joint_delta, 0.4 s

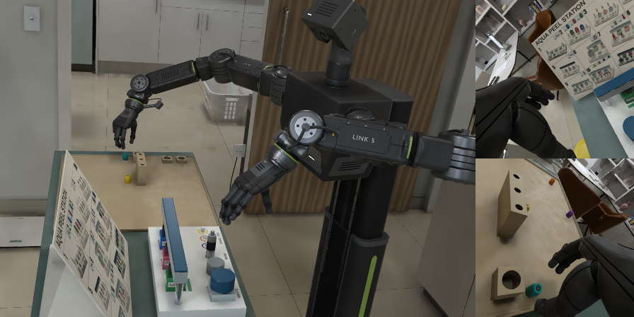R joints 88 81 -114 62 143 -55 -81, 455 -565 66, 0 1 -100, 78 63 0, 43, tips 12 11 104, 20 67 106, 6 67 105, -8 34 55, -18 33 50. L joints -3 105 15 123 86 -62 42, 453 342 290, 0 0 -100, -100 0 0, 81, tips 13 10 103, 18 -89 104, 3 -90 105, -11 -90 102, -24 -88 86. Torso joints 784. Base. Camera 941 1240 836, -42 -82 -39, -91 41 11

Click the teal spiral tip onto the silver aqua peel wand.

R474484500474529509474501t500501500i500499500m500500500r500500500l500500500 L500500500500500500500500 B500500500
